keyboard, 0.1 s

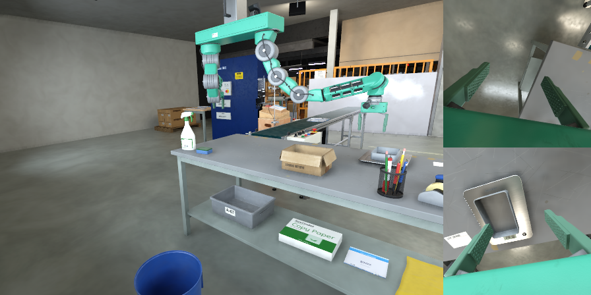R 795 240 1255, 0 100 -1, -73 0 68, 104. L -36 168 2231, 0 100 0, 73 0 -68, 104. Base. Camera 1102, -1 24 97, 100 4 0

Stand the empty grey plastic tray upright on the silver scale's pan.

esc
